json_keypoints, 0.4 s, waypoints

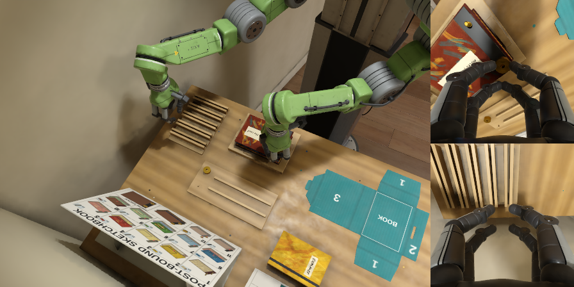R 499 -298 122, 0 0 -100, 98 21 0, 20, tips 19 -18 146, 18 18 147, -18 18 146, -18 -18 146. L 386 31 73, 0 0 -100, 48 88 0, 18, tips 19 17 146, 18 -17 146, -18 -5 145, -18 5 145. Base. Camera 780 252 1014, -28 -36 -89, -66 75 -9
{"right": {"points": [498.6, -298.3, 242.3, 479.7, -302.1, 122.2, 518.3, -293.7, 122.4], "thumb": [18.6, -17.6, 146.3], "index": [18.4, 17.9, 146.8], "middle": [-18.4, 18.1, 146.2], "ring": [-18.4, -17.8, 146.5]}, "left": {"points": [386.3, 31.0, 193.2, 394.9, 47.3, 73.1, 376.7, 14.4, 73.2], "thumb": [18.7, 16.9, 145.7], "index": [18.4, -16.7, 146.0], "middle": [-18.4, -5.4, 145.2], "ring": [-18.4, 5.0, 145.1]}, "base": [0.0, 0.0, 0.000]}

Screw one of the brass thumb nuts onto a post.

{"right": {"points": [498.7, -298.8, 242.1, 479.8, -302.5, 122.1, 518.4, -294.1, 122.2], "thumb": [18.6, -17.7, 146.3], "index": [18.4, 17.8, 146.9], "middle": [-18.4, 18.8, 145.8], "ring": [-18.4, -18.1, 146.6]}, "left": {"points": [382.5, 25.8, 193.6, 391.3, 33.9, 73.7, 374.4, 18.6, 73.6], "thumb": [18.4, 1.6, 139.5], "index": [18.4, 3.2, 137.8], "middle": [-18.4, 14.4, 134.0], "ring": [-18.4, -14.4, 134.0]}, "base": [0.1, -0.1, 0.000]}
